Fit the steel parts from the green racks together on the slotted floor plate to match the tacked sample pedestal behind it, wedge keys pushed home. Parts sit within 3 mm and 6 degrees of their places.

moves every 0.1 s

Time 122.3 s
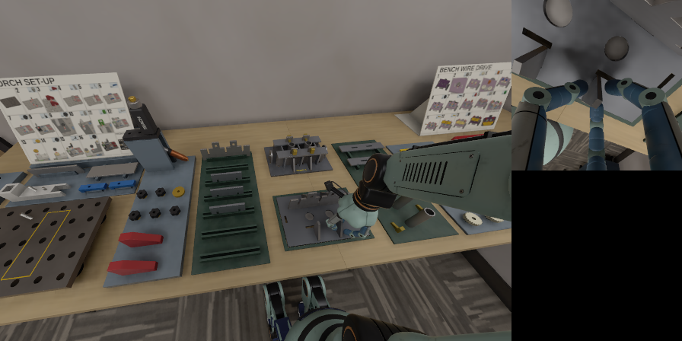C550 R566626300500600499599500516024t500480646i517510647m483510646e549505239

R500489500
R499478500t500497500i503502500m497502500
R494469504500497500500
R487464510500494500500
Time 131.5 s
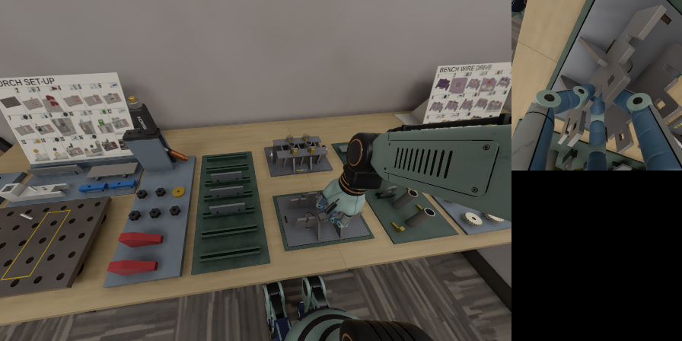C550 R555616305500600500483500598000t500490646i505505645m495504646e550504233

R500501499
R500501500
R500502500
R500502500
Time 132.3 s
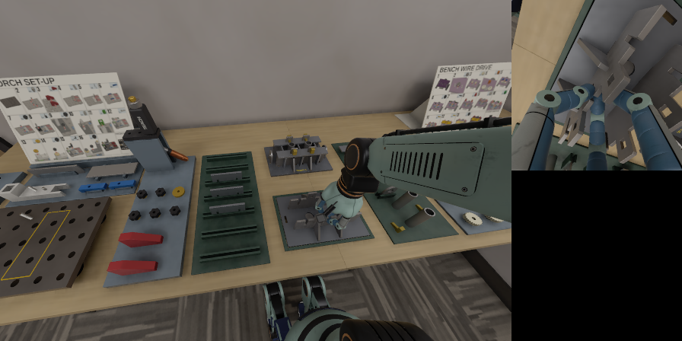C550 R555619304500600500483500598000t500490646i505504645m495504646e551504235

R500499500
hold
Rt500527481
R500500500t500521487i475484479m525485479
Rt500508496i491494494m509494494
Rt500499500i501500500m499500500
Rt500497500i503501500m497501500
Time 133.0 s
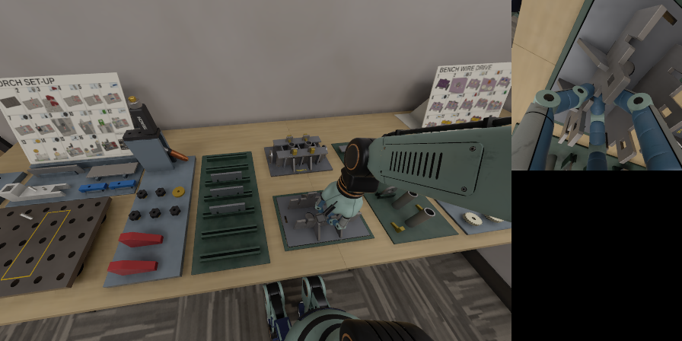C550 R555619305500600500483500598002t500488646i505505646m494505646e551504235

Rt500495500i504502500m496502500
Rt500492500i509504500m492504500
Rt500492500i510504500m492504500
Rt500497500
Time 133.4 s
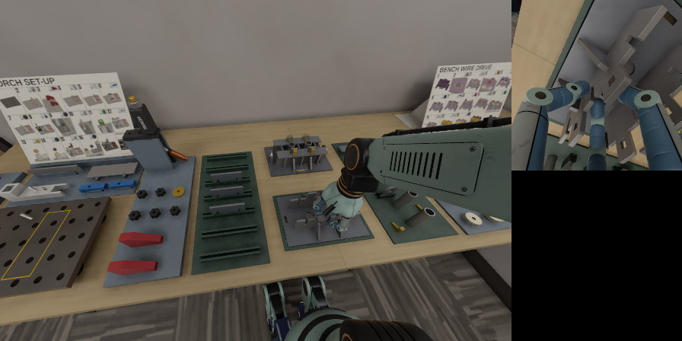C550 R555619305500600500483500598018t500480646i513509646m487508646e551504235

Rt500501500i504501501
hold
Rm499500500
hold
R500498500
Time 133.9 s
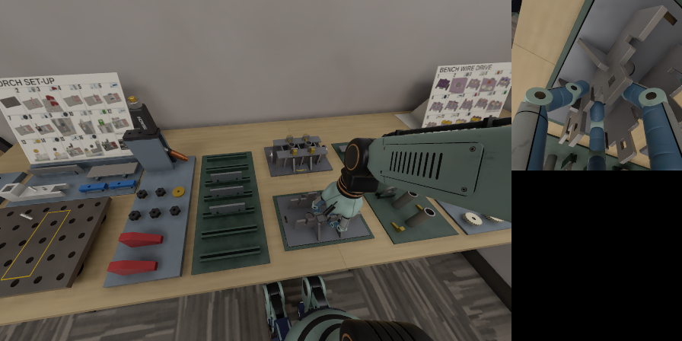C550 R555619305500600500483500598022t500481646i517510647m484510646e551504235

R500488500
R499477500t500496500i503502500m496502500
R495470500
R489468501
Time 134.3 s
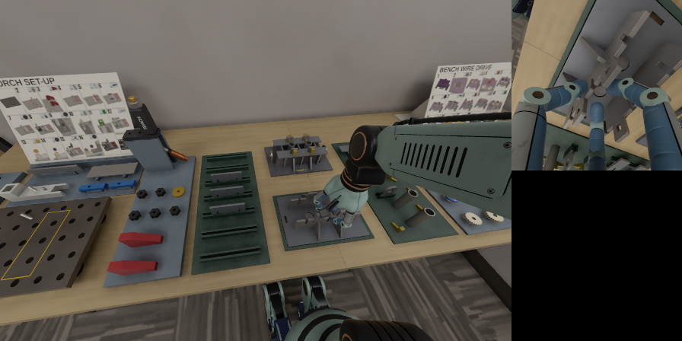C550 R554610305500600500483500598027t500478646i518511647m481511646e551505229

R474476503
R458484506
R449493507500501500500
R445499507
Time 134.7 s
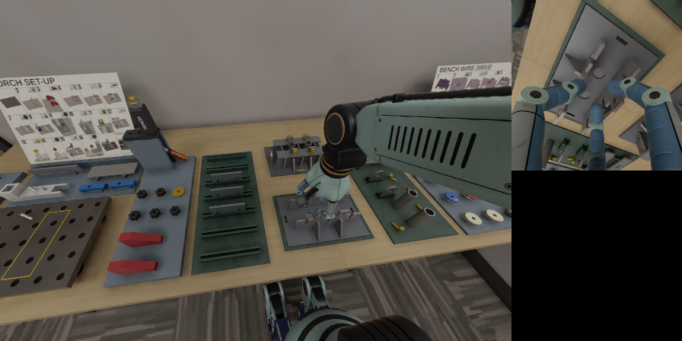C550 R538602307501600500483500599030t500477646i520512647m480512646e556504229

R445504506500501501500
R445507506
R444509507500501502500
R445510507
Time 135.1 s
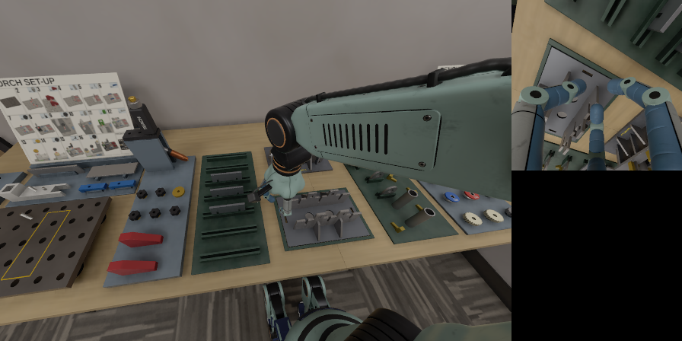C550 R514604309501600500485500599030t500477646i520512647m480512646e556505243

R445512507
R446513506500501501500
R448513506
R452513506
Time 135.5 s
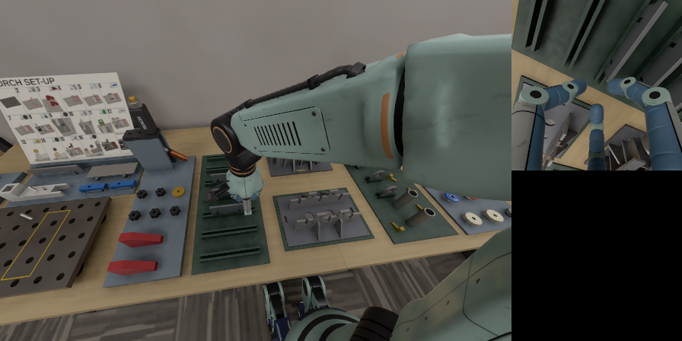C550 R491609312501600500486500599030t500477646i520512647m480512646e546508257

R462511504
R473508503500501501500
R486504502
R496502500
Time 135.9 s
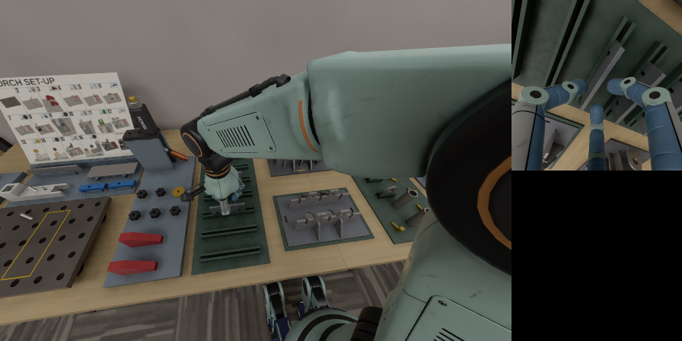C550 R479612313501600500487500599030t500477646i520512647m480512646e538511263

hold
R500500500
R500501501
R499506501
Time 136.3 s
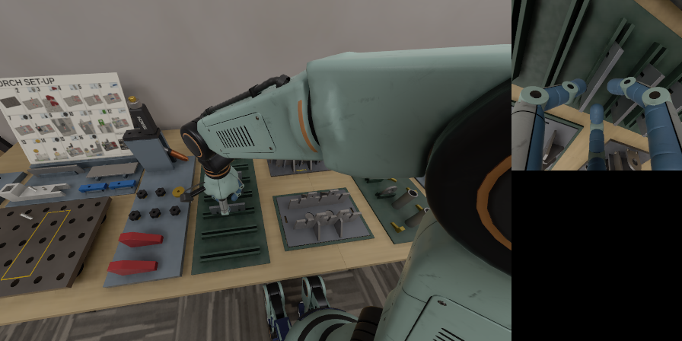C550 R479613313501600500487500599030t500477646i520512647m480512646e538511263

R499512501500499501500t500504500i497498500m504498500
R499515500t500506498i491494496m508495497
R499513500500500500500t500503500i497498500m503498500
R500507500t500507497i490494495m509495496
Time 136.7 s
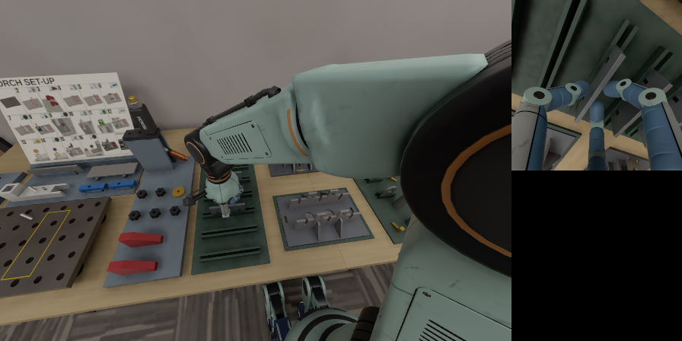C550 R478618313500600500486500599019t500482645i514508645m485509645e536512265

Rt500514493i483490490m517490490
R500500500t500517491i479488486m520488487
Rt500494503i508504504m497501504
Rm495502506
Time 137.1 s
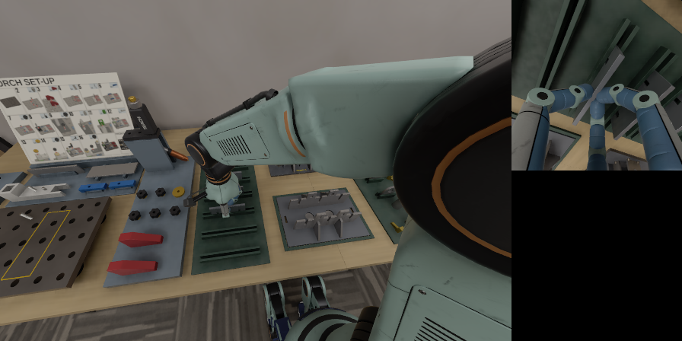C550 R479619313500600500486500599003t500487644i506505641m493505641e536512265

hold
Rm500499502
Rm504497500
hold
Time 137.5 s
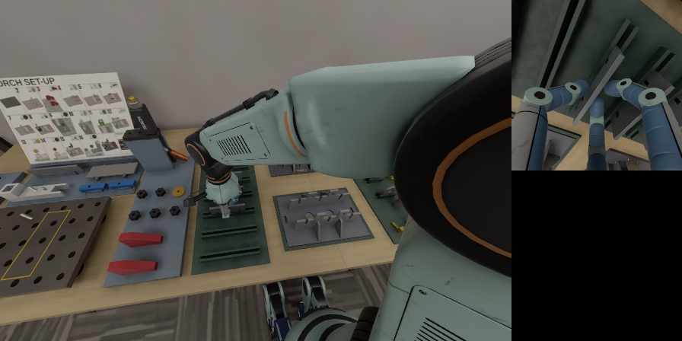C550 R478619313500600500486500599017t500481647i516509646m490506647e536512265

Rm505497499
Rm505497499
Rt500501500m502498499
Rt500512495i486492493m514491491
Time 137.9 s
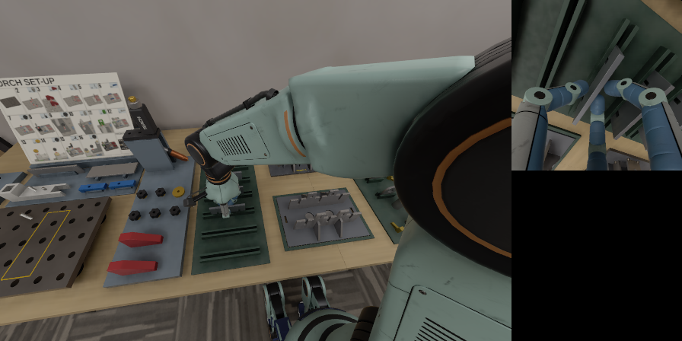C550 R479619313500600500486500599015t500481647i516509646m493505647e536512265

Rt500522488i474485482m525484478
Rt500527483i467481473m532480468
Rt500523485i474485478m528481471
hold
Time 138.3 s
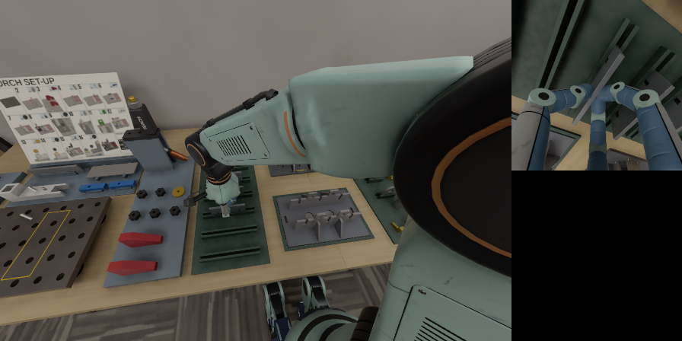C550 R479619313500600500486500599001t500488644i508504642m498504644e536512265

R500498499
R500488500
R501476501500501500500
R509467501500505500500
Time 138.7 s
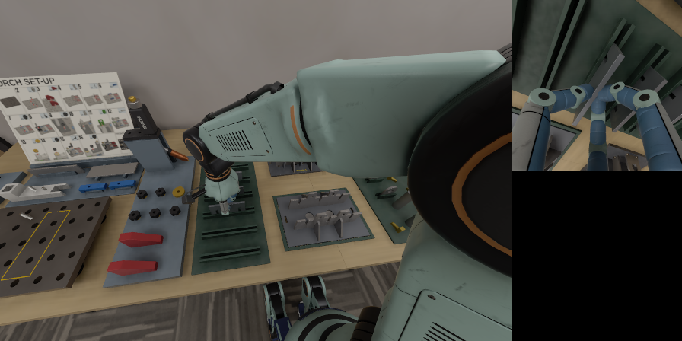C550 R479614314500600500487500599001t500488644i508504642m498504644e538511264

R518464500499510500500
R525469499500514500500
R529474499500517500500
R530480499500518500500
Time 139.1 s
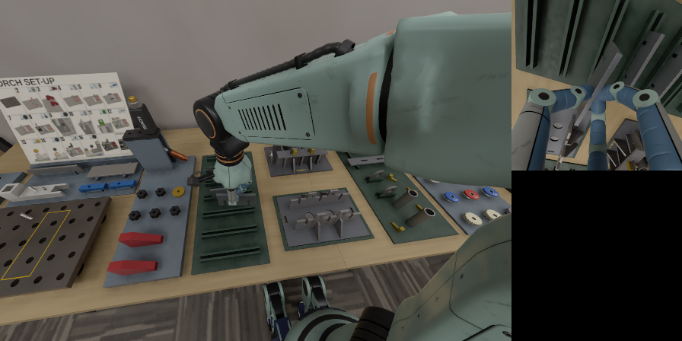C550 R489601313500600500507500600001t500488644i508504642m498504644e547508256

R530482500500518500500
R530484500500518499500
R530487499499518499500
R530488499500518499500
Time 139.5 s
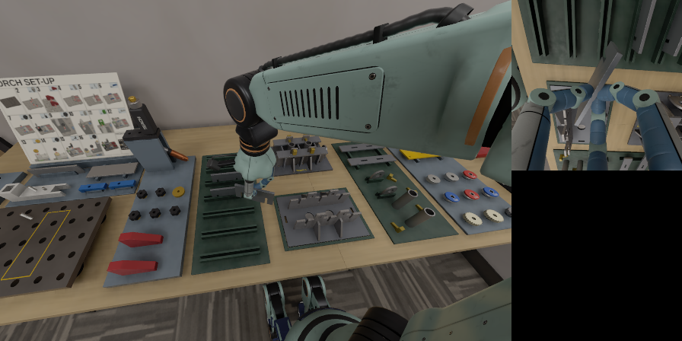C550 R502594313500600500534500594001t500488644i508504642m498504644e553506248

R530488499500518500500
R530490499500518500500
R531491499500518499500
R530492499500517499500
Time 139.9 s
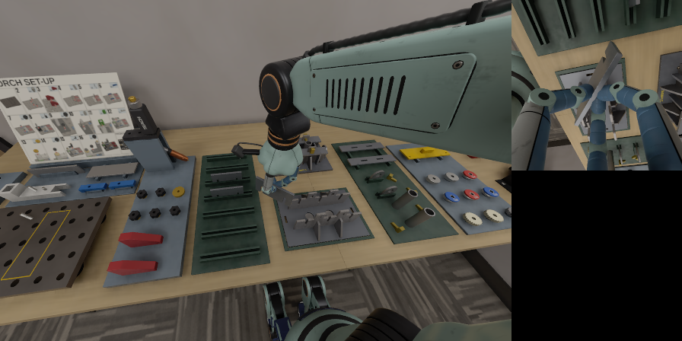C550 R515590313500600500558500582001t500488644i508504642m498504644e557505240

R530493499500518499500
R530494499500518499500
R530495499500518500500
R530497499500518500500
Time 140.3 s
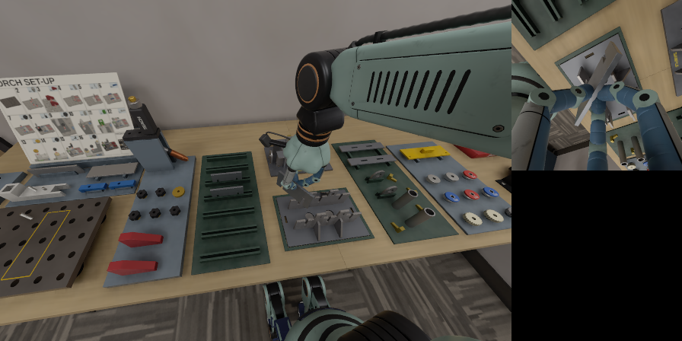C550 R528587313499600500578501563001t500488644i508504642m498504644e557504233

R530499499500517499500
R530500499500517499500
R530502499500518499500
R530506499500518499500
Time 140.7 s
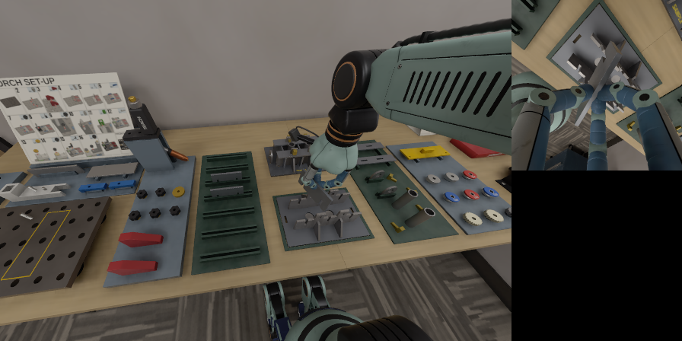C550 R542588312500600500592501539001t500488644i508504642m498504644e554504229

R529510500500517499500
R527517500500516499500
R523523499500514499500
R514524499500508499500
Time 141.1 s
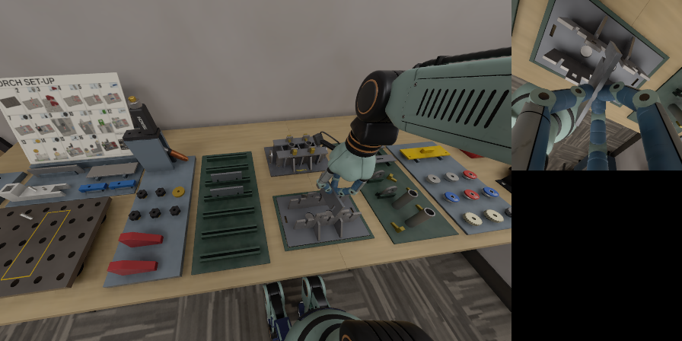C550 R553595312500600499599500516001t500488644i508504642m498504644e551504231

R506521500501503500500
R502512500501501500500
hold
hold
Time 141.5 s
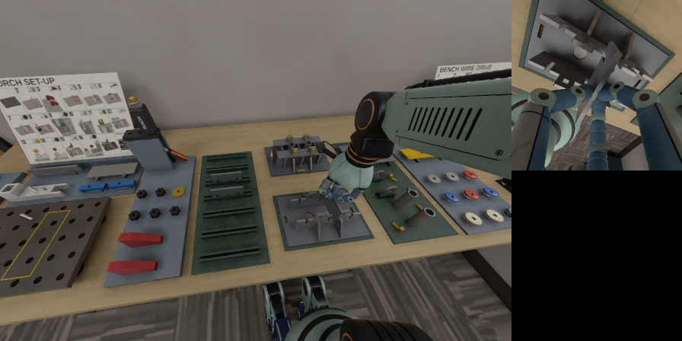C550 R555601312500600500599500513001t500488644i508504642m498504644e550504233

hold
R500503500500503500500
R500506500500506500500
R499506500
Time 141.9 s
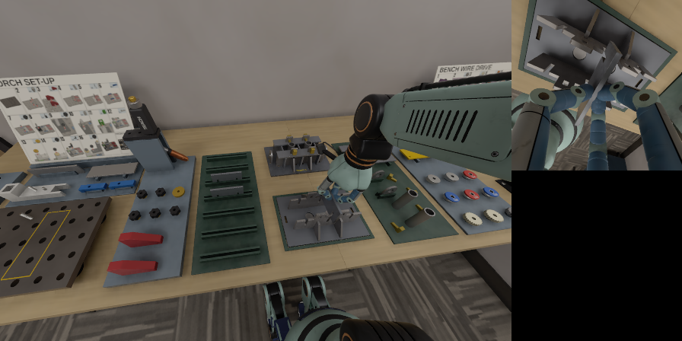C550 R555603312500600500600500509001t500488644i508504642m498504644e550504233

R499504500
R500505499
R500507499
R500509500
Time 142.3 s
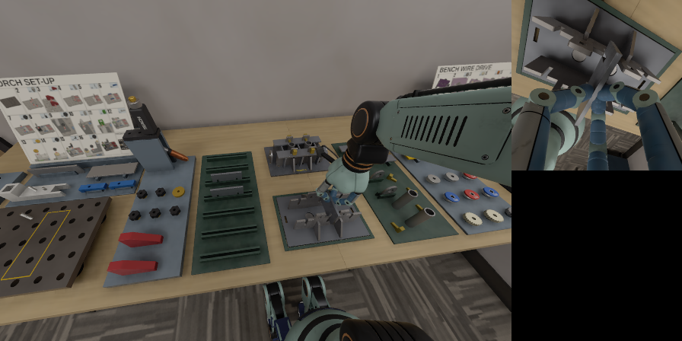C550 R555606312500600500600500508001t500488644i508504642m498504644e550504234

R500510500
R500510500
R500509500
R500510500
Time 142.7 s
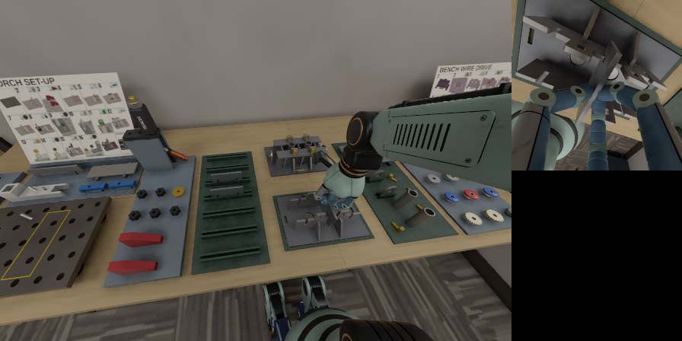C550 R555610312500600500600500508001t500488644i508504642m498504644e551505237

R500510500500499500500
R500508500500493500500
R500505501500486500500
R500504501500484500500
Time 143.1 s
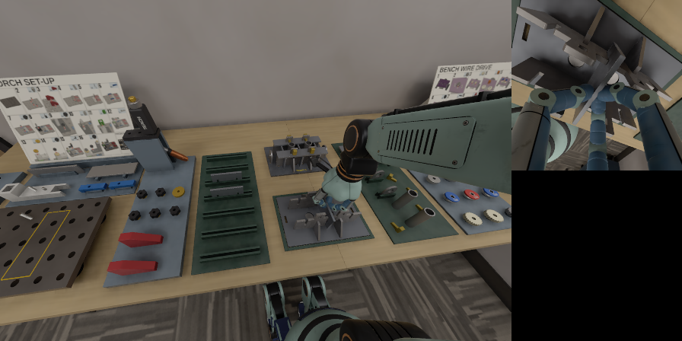C550 R555614312500600500598500519001t500488644i507504642m498503644e551505239

R500504501500483500500
R500506501499483500500i476485480
R500507501499484500500i477485480m529482471
R500508501499490500500
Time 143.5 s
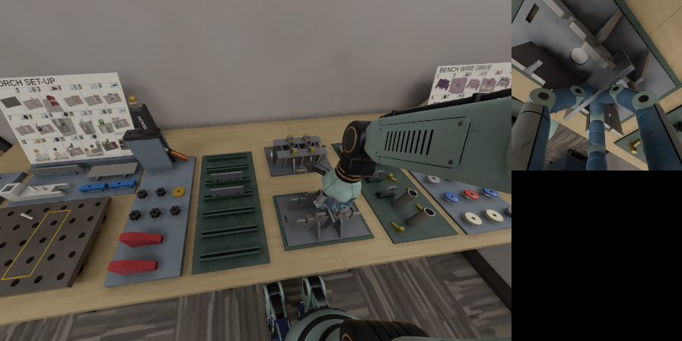C550 R555615313500600500591499542000t500487644i505505641m496502644e551505240

R500509501i479484481
R500507501
R500505500i478485480
hold
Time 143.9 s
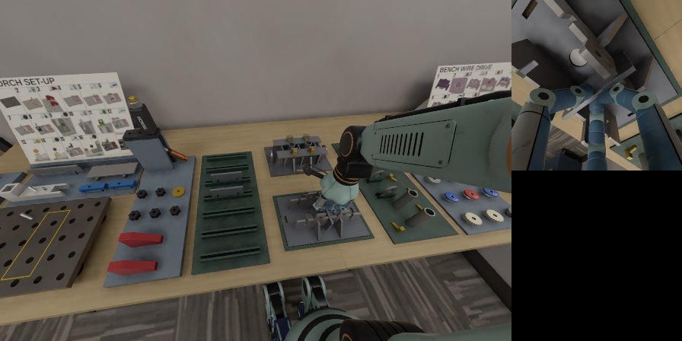C550 R555618313500600500590500544000t500487644i505506641m496502645e551505243

hold
Ri478484480
hold
R500502499t500517490i483488486m524486480
Rt500506497i494495496m509495494
